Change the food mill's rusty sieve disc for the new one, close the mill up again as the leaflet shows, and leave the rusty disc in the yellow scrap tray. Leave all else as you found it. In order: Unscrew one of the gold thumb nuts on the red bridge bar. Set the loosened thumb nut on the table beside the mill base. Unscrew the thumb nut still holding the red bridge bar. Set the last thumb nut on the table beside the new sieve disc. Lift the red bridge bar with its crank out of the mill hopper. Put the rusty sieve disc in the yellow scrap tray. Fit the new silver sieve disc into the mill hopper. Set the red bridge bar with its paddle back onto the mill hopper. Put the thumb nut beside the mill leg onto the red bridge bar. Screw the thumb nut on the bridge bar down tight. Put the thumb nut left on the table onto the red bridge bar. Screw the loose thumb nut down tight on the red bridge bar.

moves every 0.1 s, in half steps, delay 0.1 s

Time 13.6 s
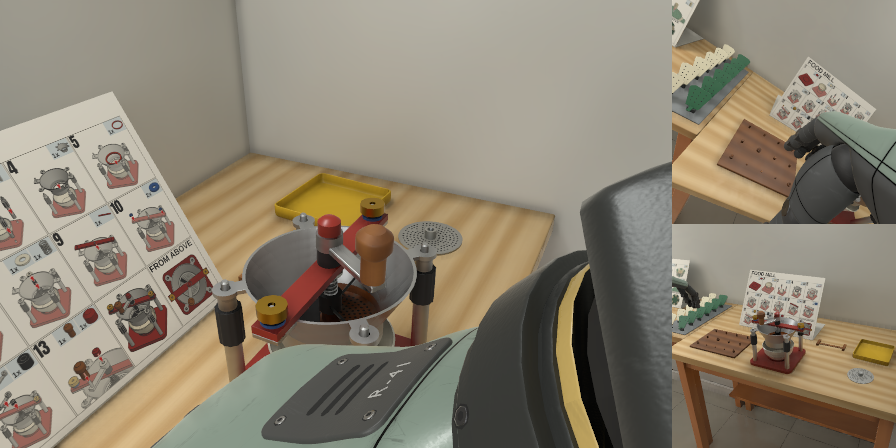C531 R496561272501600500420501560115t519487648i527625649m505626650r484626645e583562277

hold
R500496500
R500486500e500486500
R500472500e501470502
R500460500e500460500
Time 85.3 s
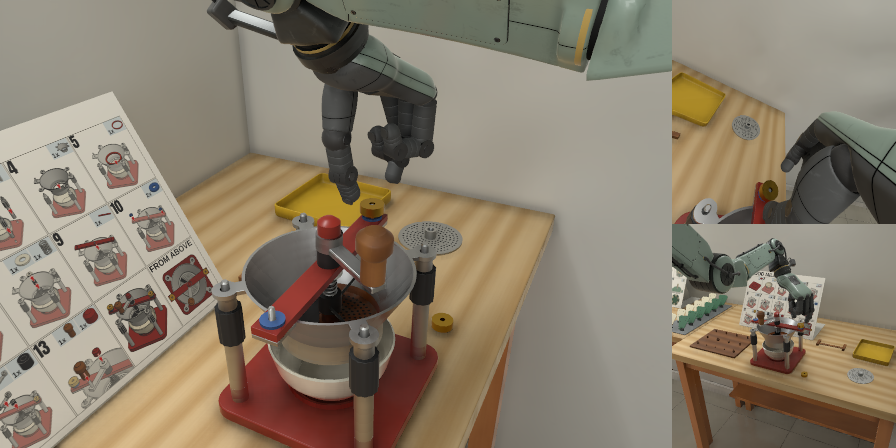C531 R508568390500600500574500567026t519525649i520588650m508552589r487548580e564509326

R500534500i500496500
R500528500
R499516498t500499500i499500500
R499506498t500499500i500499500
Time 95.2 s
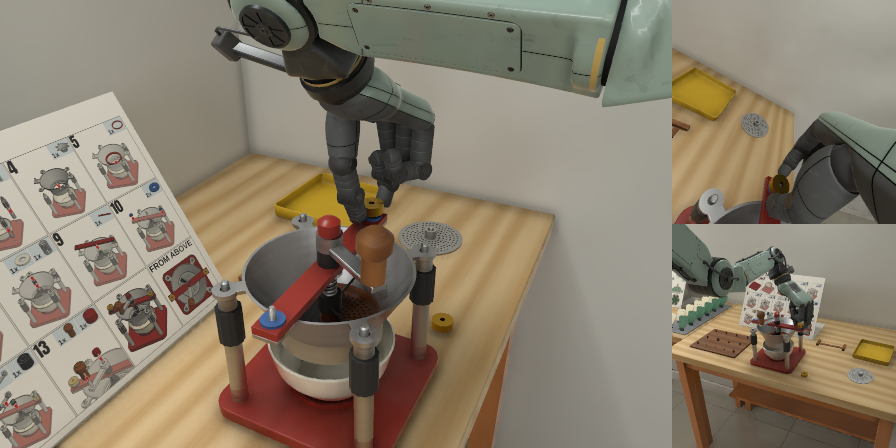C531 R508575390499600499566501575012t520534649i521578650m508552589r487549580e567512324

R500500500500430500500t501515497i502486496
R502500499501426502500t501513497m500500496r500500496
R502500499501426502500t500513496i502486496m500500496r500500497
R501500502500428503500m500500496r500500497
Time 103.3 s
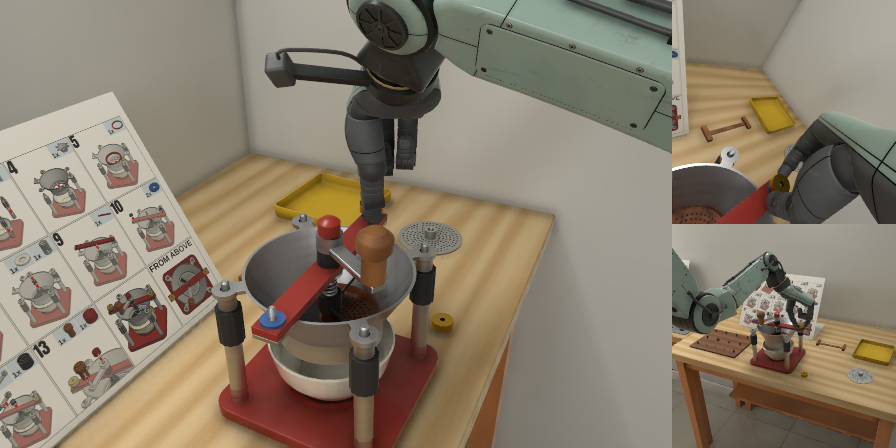C531 R508575390501600499494501600008t520536648i521575649m509551582r487548573e587528317

R500500500500434503500
R500500500498436501500m500501497r500501497
R500498500498438501500
R500500500498438501500
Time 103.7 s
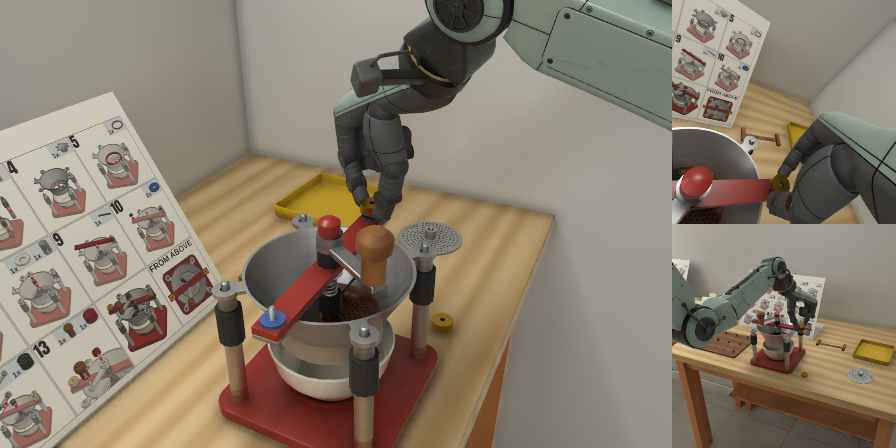C531 R508575390501600500446501584008t520537648i521576649m509552578r487550570e596531316

R500500500498438501500m500502499r500502498
R500498500498440501500
R500498500497440503500
R500498500498438501500
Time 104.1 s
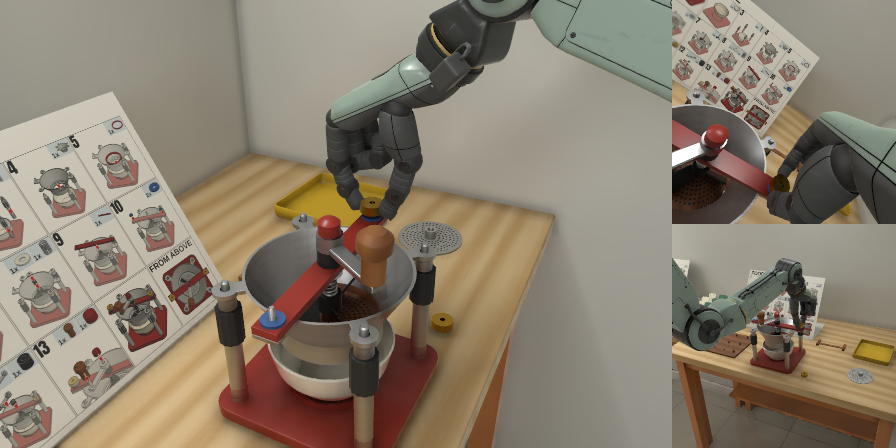C531 R508575391502600500413501550009t520537648i521575649m509554576r487552567e598531321

R500500500498434501500
R500498500498432501500
R500498500498430501500
R500500500499430498500
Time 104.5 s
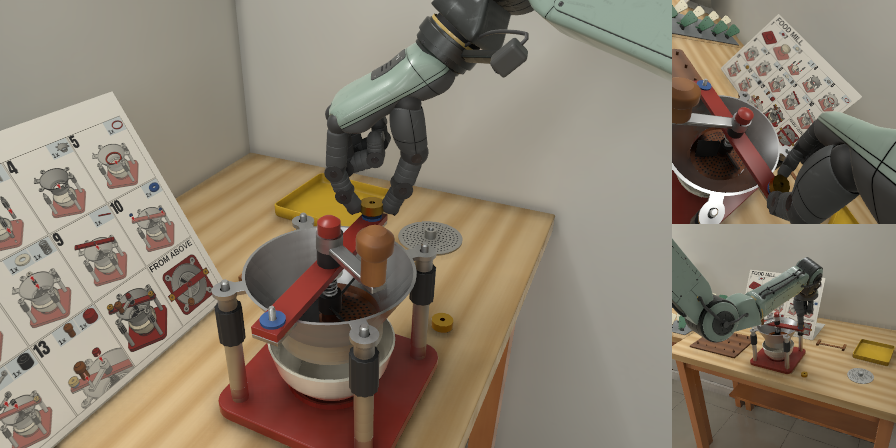C531 R508574391501600500400501502009t520536648i521575649m509554576r487552567e595526331

R500498500499430498500
R500498500500432500500
R501498502500440500500
R501498502499448498500
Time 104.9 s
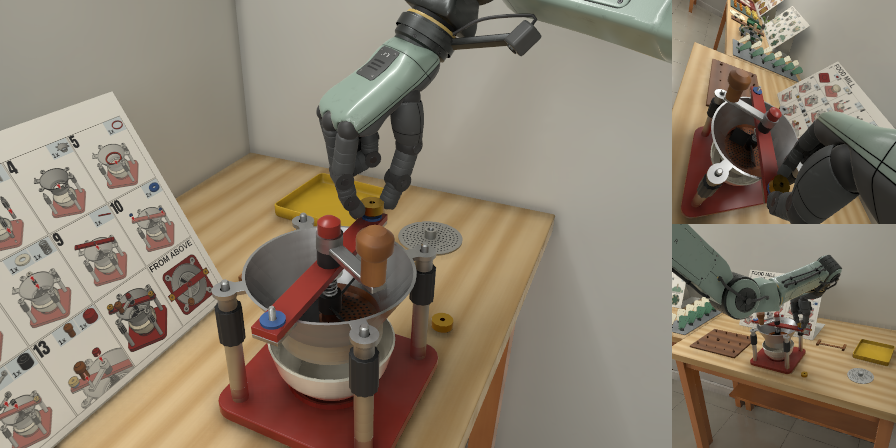C531 R508575391500600501413501450009t520536648i521575649m509554576r487552567e586515344

R500500500499452498500
R500500500500458500500
R500498500500468500500
R500500500500474500500
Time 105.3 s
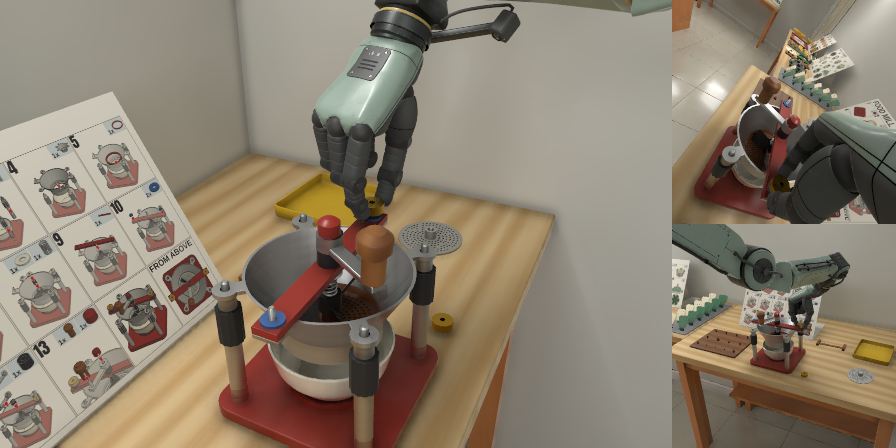C531 R508575391500600501438501422009t520536648i521575649m509554576r487552567e577501353

R500500500500476500500
R500498500500484500500
hold
hold
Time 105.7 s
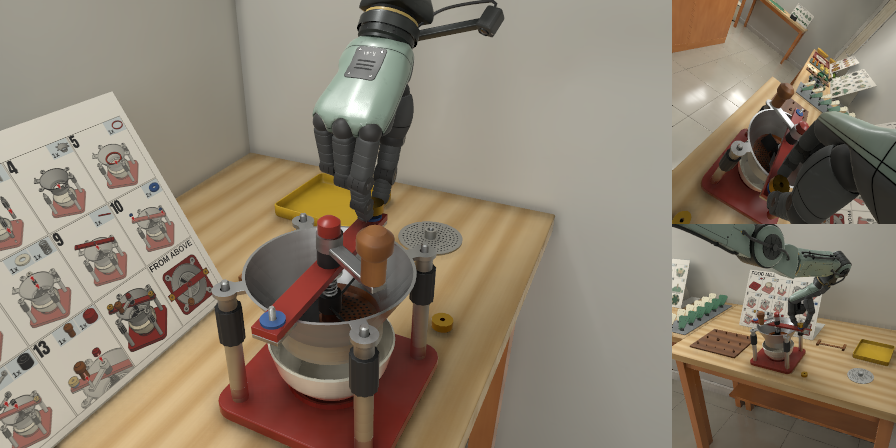C531 R508574391500600500452500412009t520536648i521575649m509554576r487552567e571490358

hold
Rt500507498i501493498
Rt500501500i500499500
R500498500500504500500t500499500i500501500
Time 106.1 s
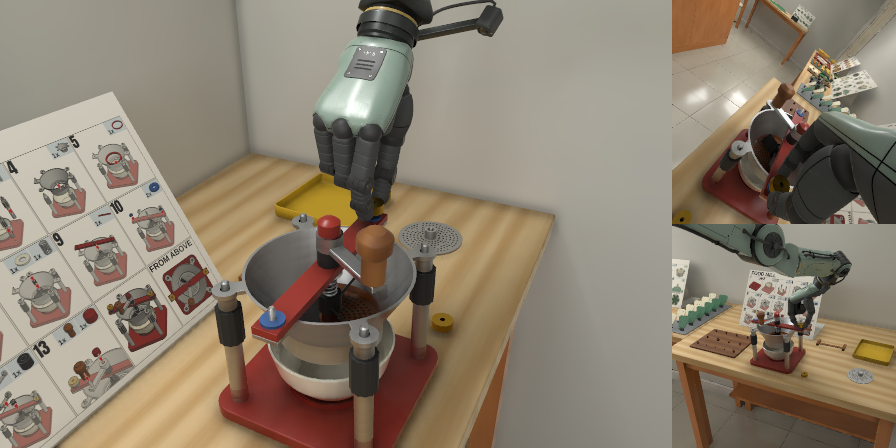C531 R508574391500600500452500412010t520536648i521576649m509554576r487552567e571490358

R500498500500510500500
R500500500500520500500t500499500i500501500
R500500500500528500500t500499500
R502500499500536500500t500497500i499503500
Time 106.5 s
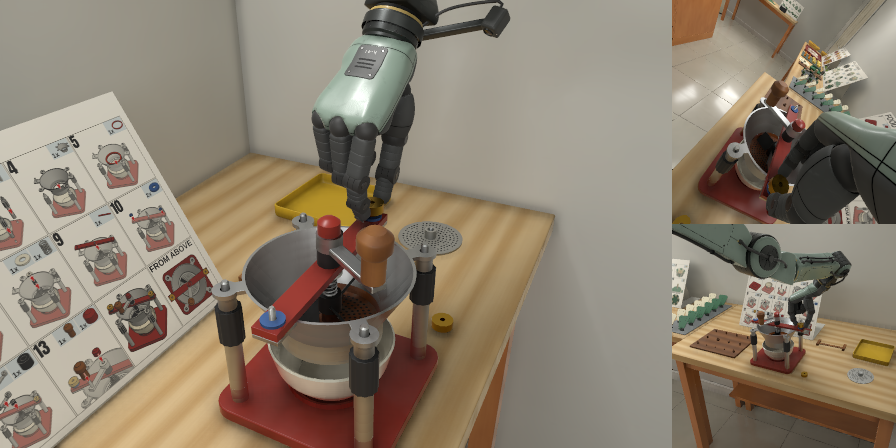C531 R508574391500600500442501418013t520534648i521578650m509554576r487552567e574496356

R502500499500544500500
R502502499500548500500
R502502499500554500500t500499500i500501500m500499505r500498505
R500502500500562500500t500499500i500501500m500498509r500498506
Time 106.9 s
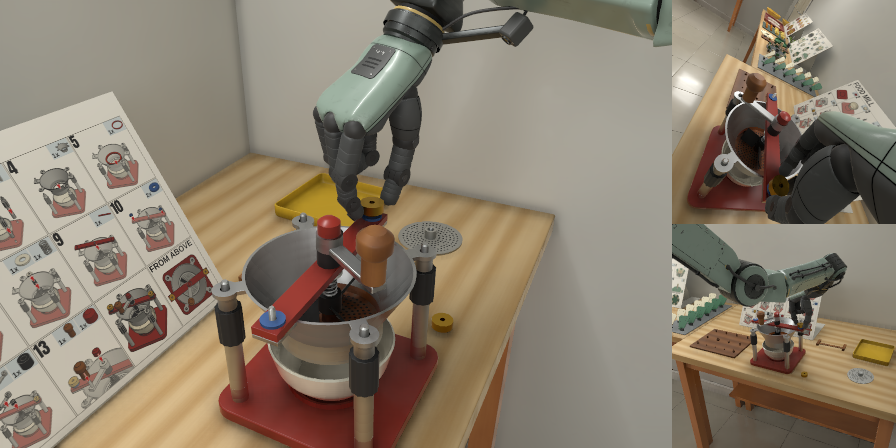C531 R508574391501600500418501443017t520532648i520580650m509554576r487552567e583510347

R500502500500568500500i500501500m499498509r500499506
R499502498501572502500i500501500m499498505r500499507
R499502498501572502500t500499500m500499504r500499506
R500500500500570500500m500500503r500498505
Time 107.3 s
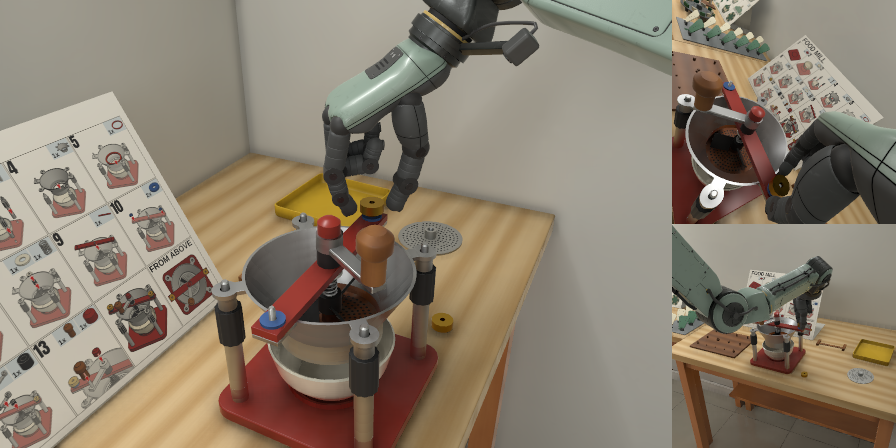C531 R508574391501600499400501492016t520531648i520582650m508551586r487550576e592523335

R500500500502566499500
R500502500503562500500m500501502
R500502500503562500500
R500502500502562499500
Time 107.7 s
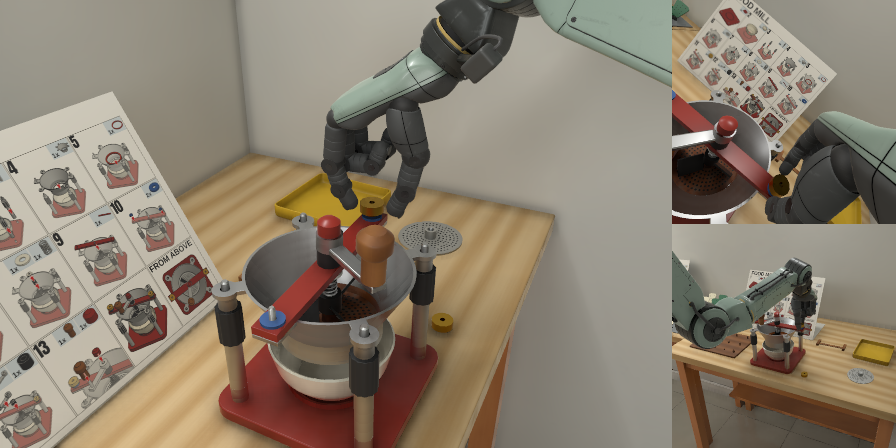C531 R508574391500600499409501542017t519530648i520582650m508552589r487548579e597530324

R499502498502560499500
R497500500502560499500
R497502500502562499500
R500502500502562499500
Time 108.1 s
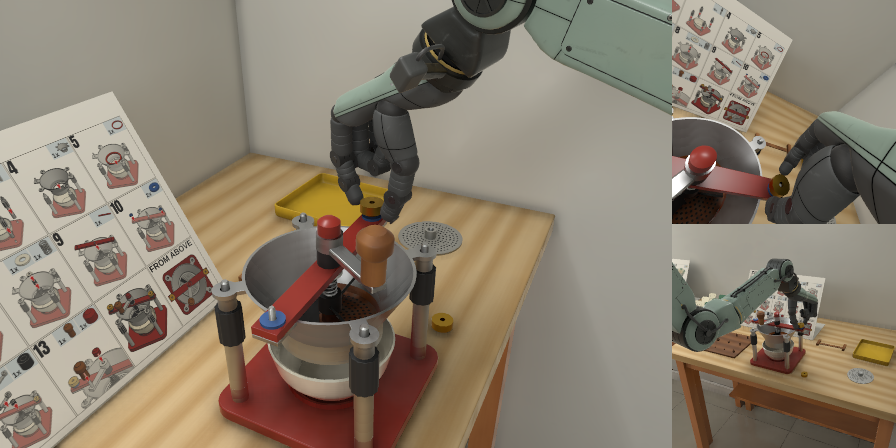C531 R508574390500600499438501579017t519530648i520582650m508552589r487548579e597531317

R500502500500562497500
R499502498500564497500
R497500500500568497500
R499500498500570497500
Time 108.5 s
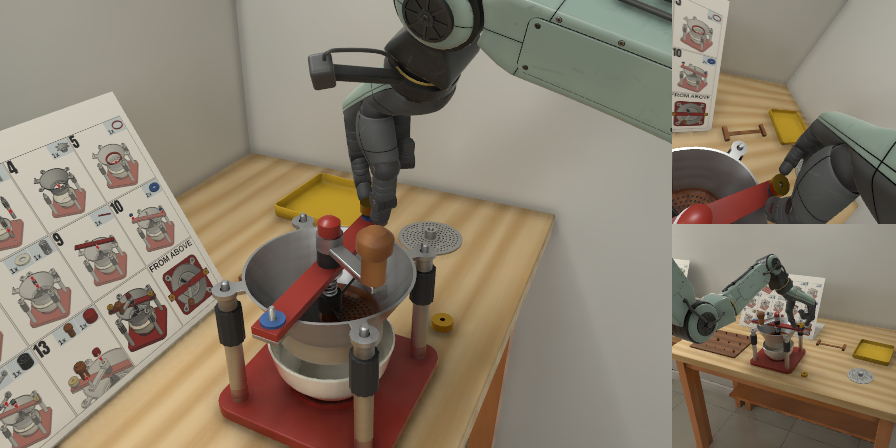C531 R508575390499600499483501599017t519530648i520582650m508552589r487548579e592530316

R497500500500572497500
R498500501500574497500
R500498500499576496500
R500498500499574496500
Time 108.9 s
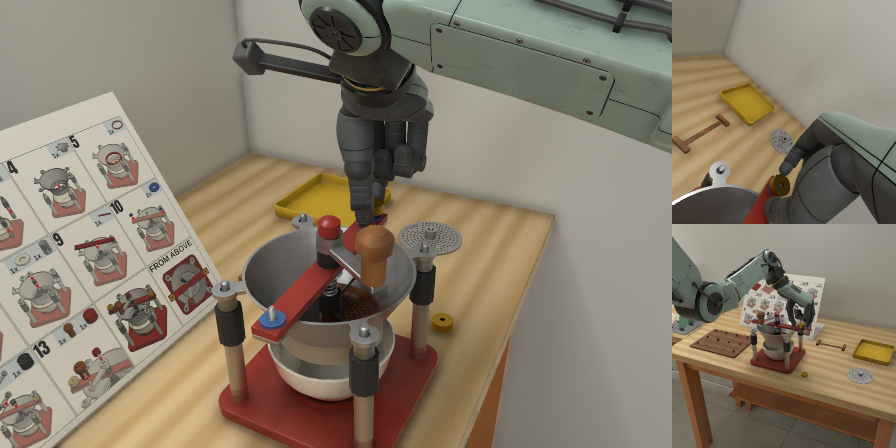C531 R508575390498600499539501592017t519530648i520582650m508552589r487548579e579523319

R499498498500562497500
R499498498500548497500
R502498499497526497500
hold
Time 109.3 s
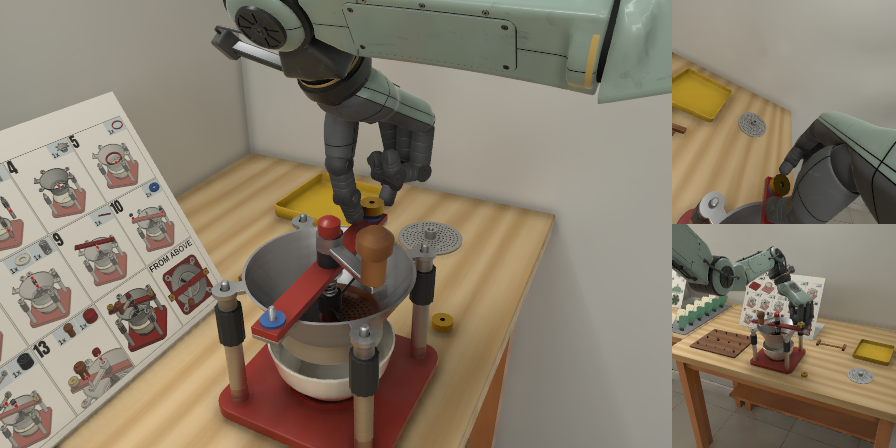C531 R508574390499600500574501568017t520530648i520582650m508552589r487548579e565510325

hold
hold
Rt500501500i500499500
R498500501t500504500i500496500
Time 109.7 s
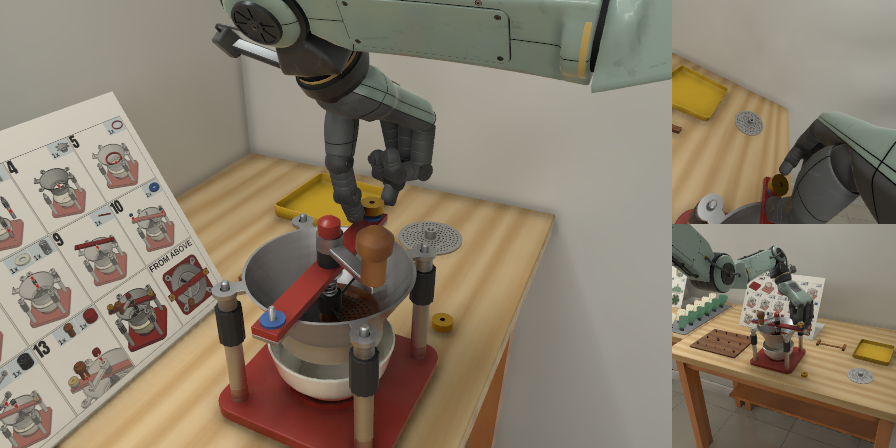C531 R508574390500600499574501567017t519530648i520582650m508552589r487548579e564509326

R498500501500498500500
Rt500504500i500496500
R502500499500494500500t500503500i501496500
R502500499500488500500t500498500i501495500
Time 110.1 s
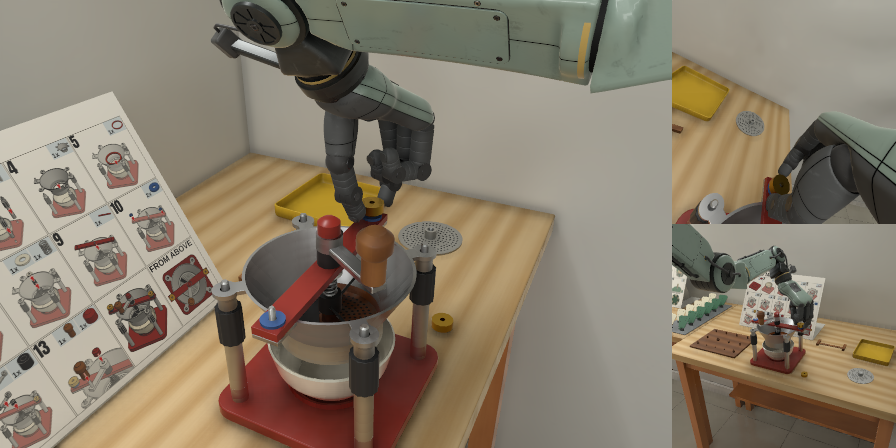C531 R508574390500600499573501568012t520534648i520578650m508552589r487548579e564509326

R500500500500476500500t500503499i500496499m500500499
R500500500500460500500t500510497i501491497m500500497r500500497
R499500498501442502500t501515496i502486495m500500496r500500496
R500500497501430502500i502487496m500500496
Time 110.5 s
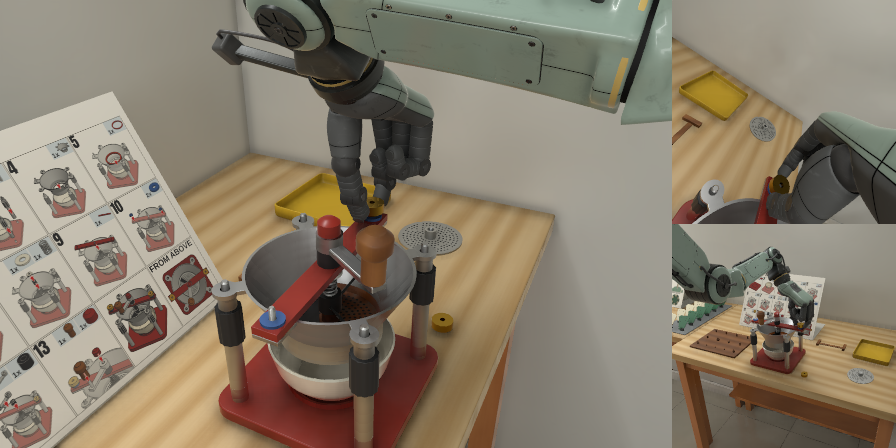C531 R508574390500600499554501584009t520536648i521576650m508552587r487548578e569514323

R502500499501426502500i502487496m500500496r500500496
R503500500501424502500t500512497m500500496
R502500499498426501500m500500496r500500497
R502500499498428501500m500500496r500501497
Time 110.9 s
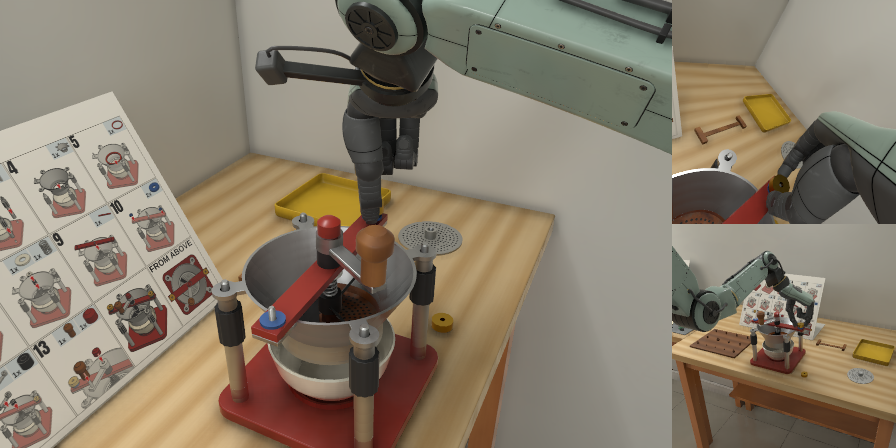C531 R508574390501600499500501600008t521537648i521576649m508552582r487548573e584526317

R500500500500432503500
R500500500500436503500m500500496r500501497
R500500500500438503500
R500500500500440503500t499512497m500501498r500501498
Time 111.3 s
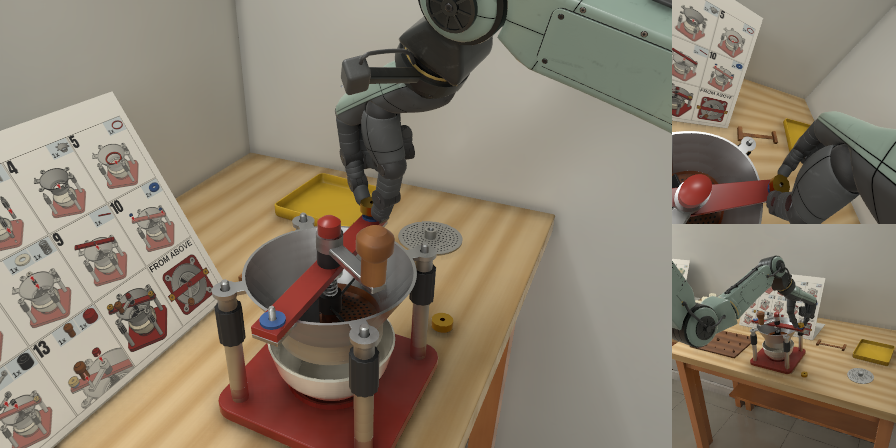C531 R508574390501600499451501587008t521537648i521576649m509552578r487549570e594531316

R500500500498440501500
R500500500498440501500m500502499r500502499
R501500502498440501500
R500500503498440501500
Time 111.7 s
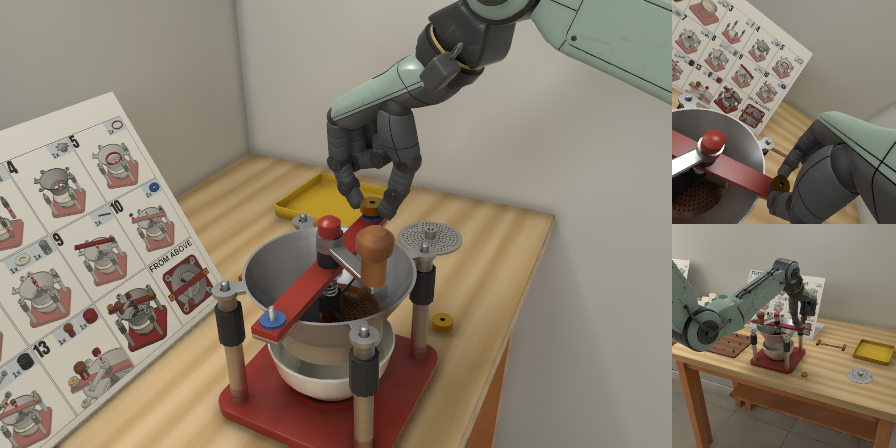C531 R508574390501600500417501556009t520537648i521576649m509554576r487551568e598531319

R498500501498438501500
R500500500500434500500
R498500501499432498500
R498500501497430500500
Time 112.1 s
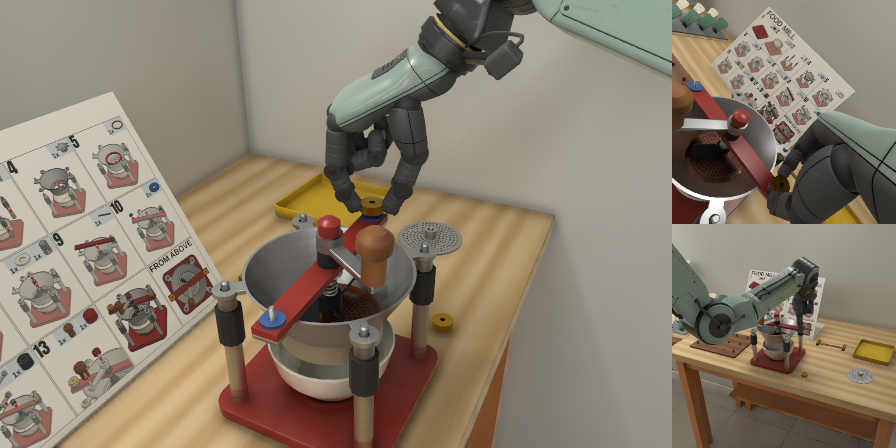C531 R508574391501600501400501510009t520536648i521575649m509554576r487551568e596528327

R498500501497428500500
R498500501497428500500
R500500500497430500500
R500500500499438498500
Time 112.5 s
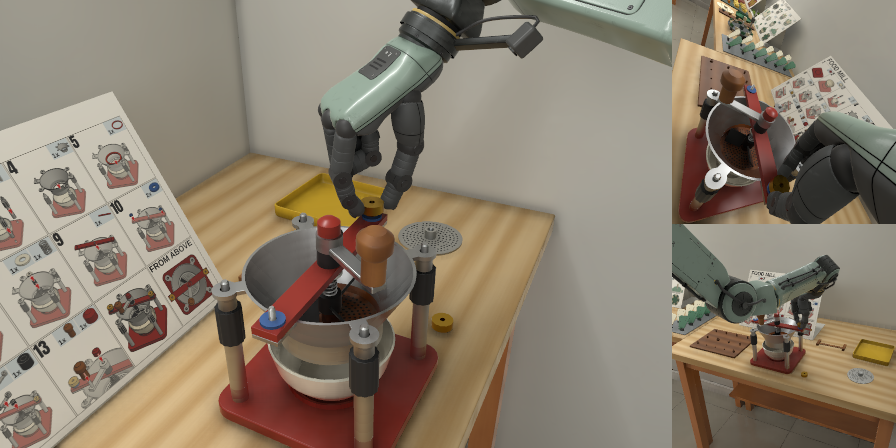C531 R508574391500600501410501456009t520536648i521575649m509554576r487551568e589518340

R498500501499448498500
R498500501499452498500
R498500501499458498500
R498500501499468498500
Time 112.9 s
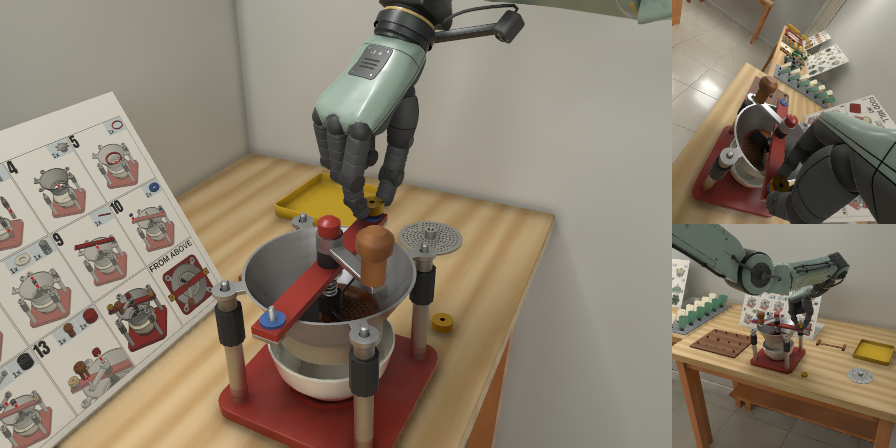C531 R508574391500600501434500424009t521536648i521575649m509554576r487551568e579505351

R500500500499476498500
R500500500502480499500
R498500501502480499500
R500500500499484498500
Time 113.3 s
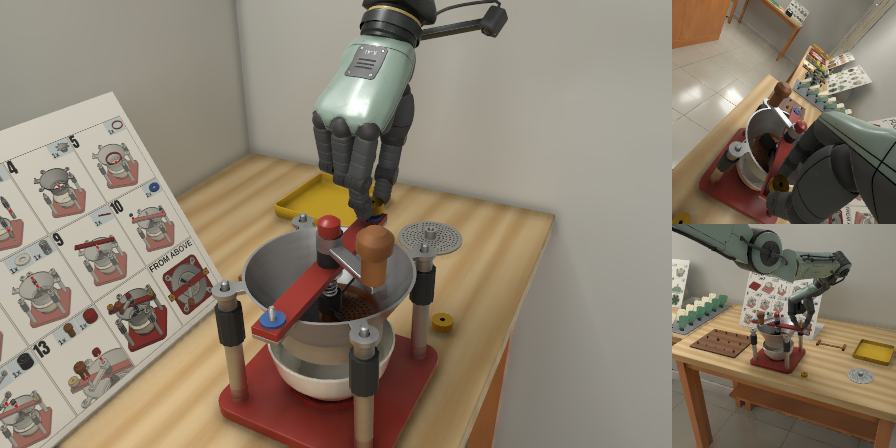C531 R508574391500600501450501414009t521536648i521575649m509554576r487551568e573494357

R500500500499492498500
hold
hold
hold
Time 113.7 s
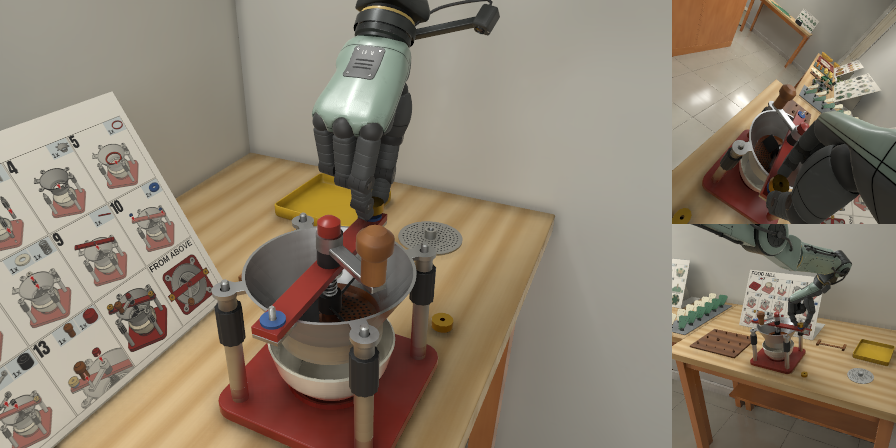C531 R508574391500600500455500411009t521536648i521575649m509554576r487551568e569484361

Rt499507498i501493498
Rt500501500i500499500
R500500500500504500500t500499500i500501500
R499500498500510500500
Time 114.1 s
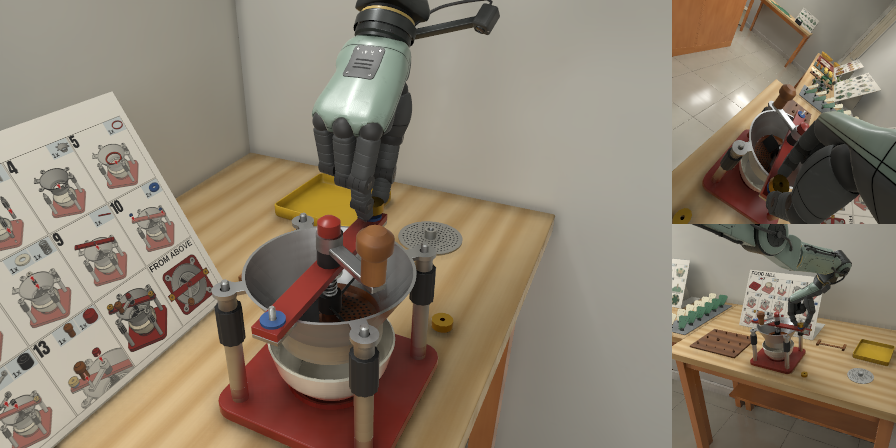C531 R508574391500600500454500411011t521536648i521576650m509554576r487551568e569484361

R500500497500518500500t500499500i500501500
R502500499500526500500t500499500
R502502499500532500500t500498500i499502500
R502502499500538500500
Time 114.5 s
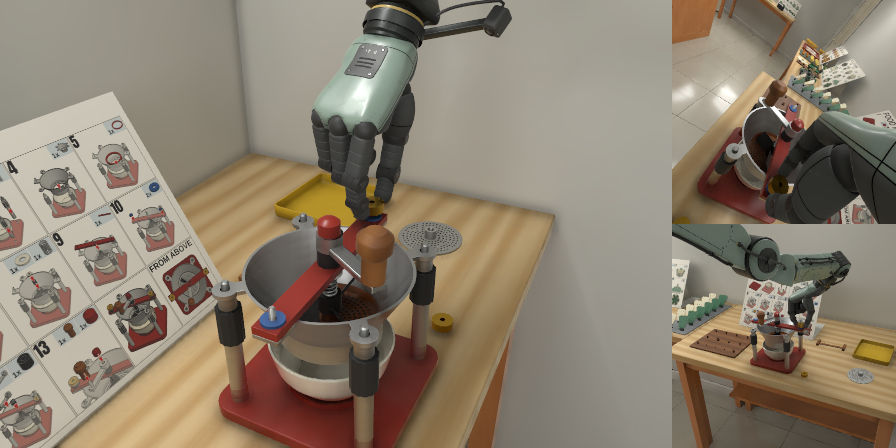C531 R508574391500600501441501420013t521534648i521578650m509555576r487551568e575498355

R502502499500546500500
R502502499500548500500t500499500m500500501r500499501
R500502500500554500500t500499500i500502500m500499506r500498506
R500500500500564500500m500498509r500497508
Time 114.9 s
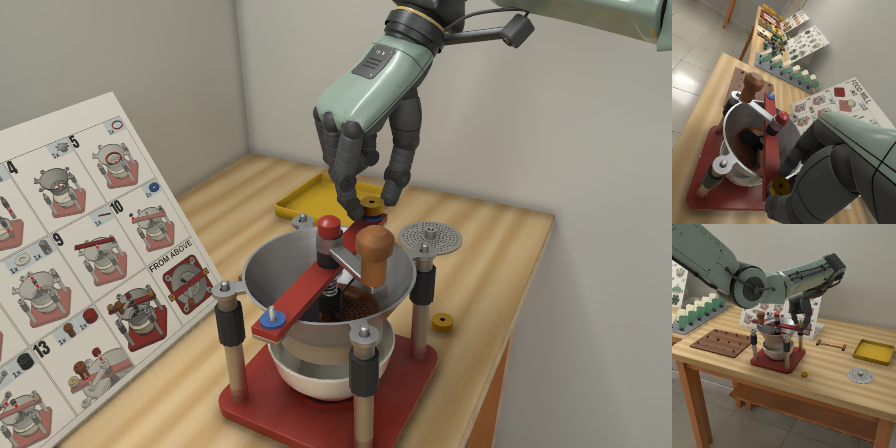C531 R508574391501600500416501445016t520532648i520579650m509554576r487551569e584511347

R502500499500570500500t499498500i500502500m500497506r500498508
R502500499500572500500m499500503r500499506
R500502497501572502500m499500503
R499502498503568500500
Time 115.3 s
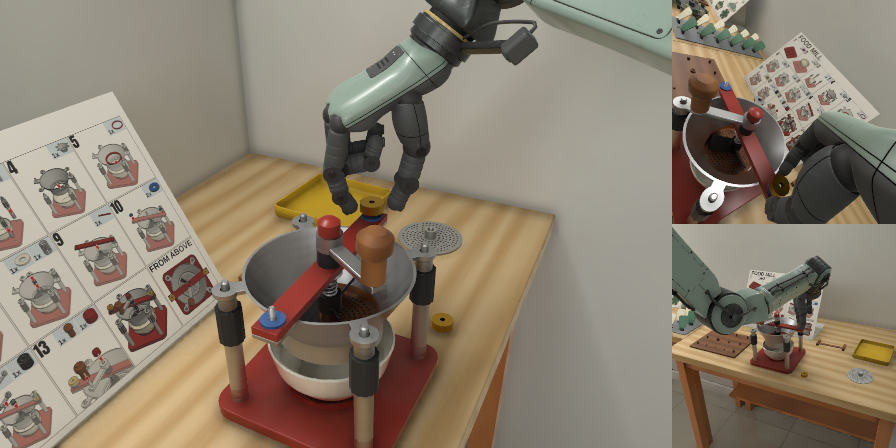C531 R508574391501600499400501496017t520530648i520582650m508552584r487548578e593523334

R500502500502564499500m500500503
R500500500500562500500m500500503
R500502500502562499500
R499502498502562499500m500501502r500500501
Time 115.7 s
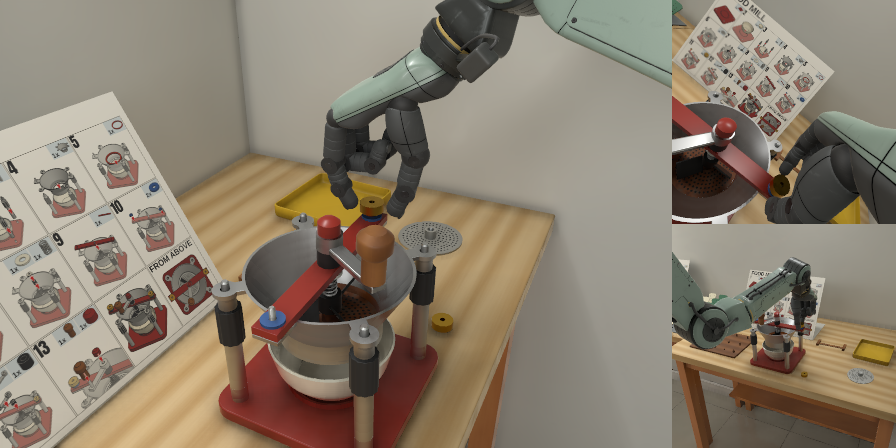C531 R508574390500600498410501544018t520530648i520582650m508552588r487548579e598530323

R499502498503560500500
R500502500502560499500
R500502500502560499500m500500501
R498500501502560499500
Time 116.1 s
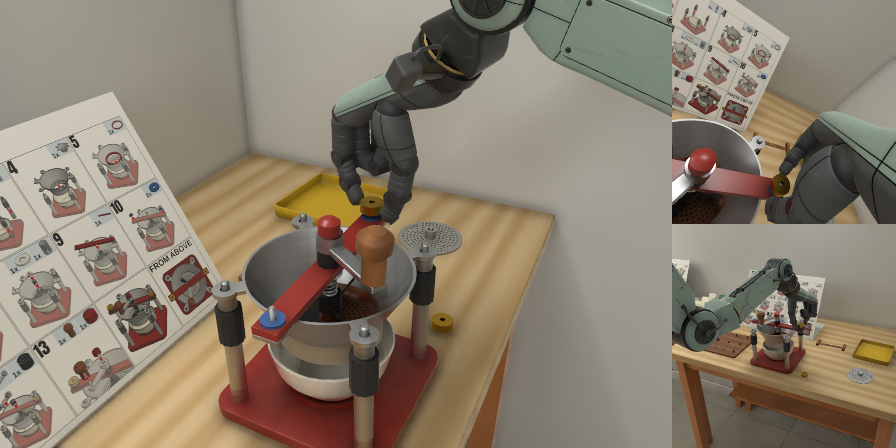C531 R508574390500600498441501580018t520530648i520582650m508553589r487548580e597532317

R498500501500560497500
R499502498500564497500
R499500498500568497500
R499500498500572497500
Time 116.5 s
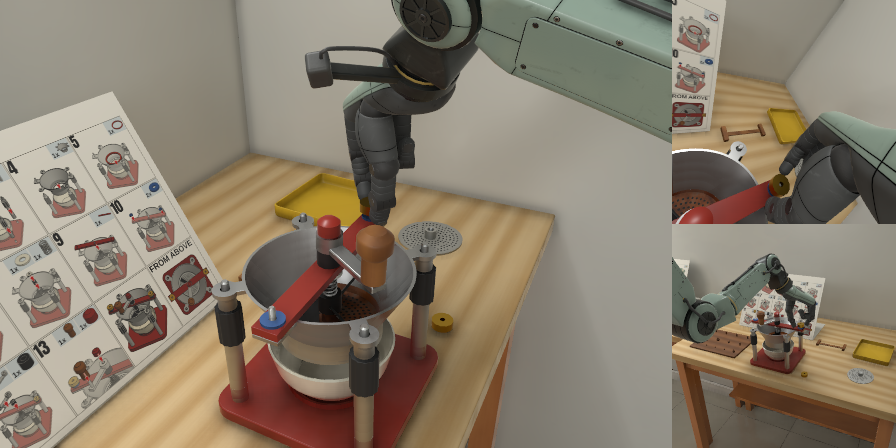C531 R508574390499600499485501599018t520530648i520582650m508552590r487548580e591530316

R500500500500574497500
R500500500499574496500
R500500500499574496500
R500500500499570496500
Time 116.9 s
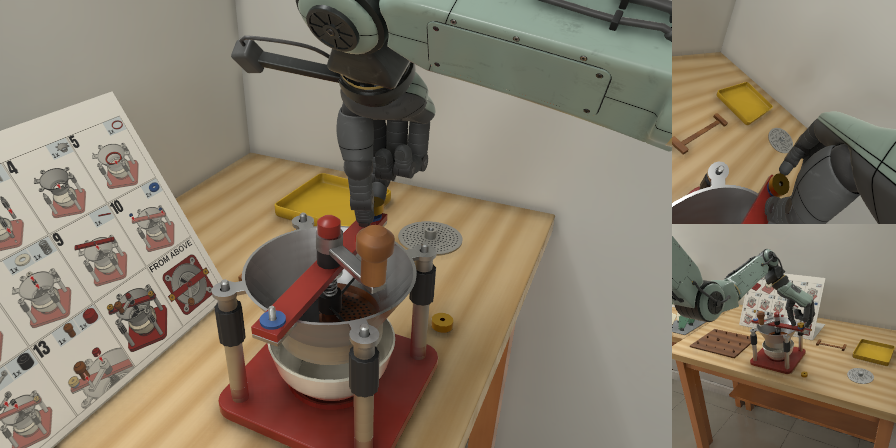C531 R508574390498600499541502591018t520530648i520582650m508552590r487548580e578522319

R500498500499560496500
R500496500500546497500
R500498500499524498500
hold
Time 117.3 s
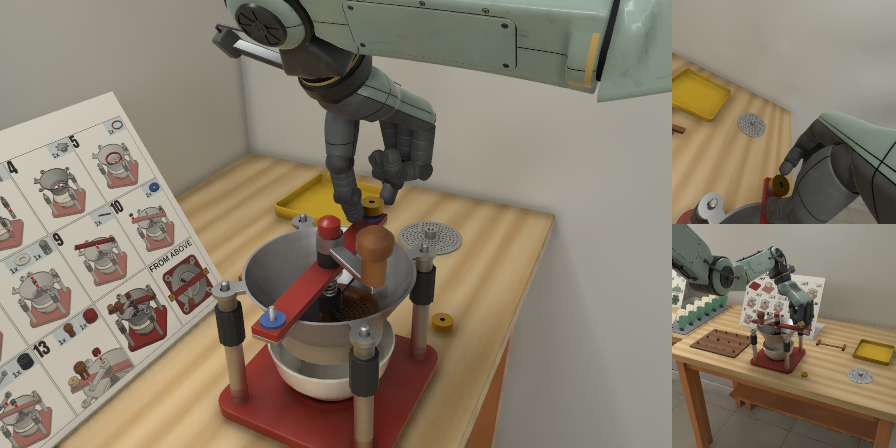C531 R508574390499600500574501568018t520530648i520582650m508552590r487548580e565510325

hold
hold
Rt500502500
Rt500504500i500497500
R500500500500498500500
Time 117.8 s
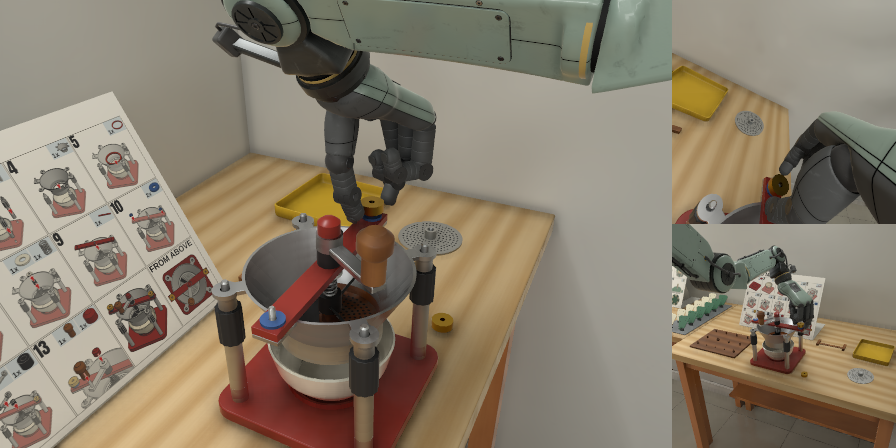C531 R508574390499600499574501567018t520530648i520582650m508552590r487548580e564509326

Rt500504500i500497500
R500500500500494500500t500503500i500497500
R500500500500490500500t500499500i500497500
R502500499500476500500i500496500
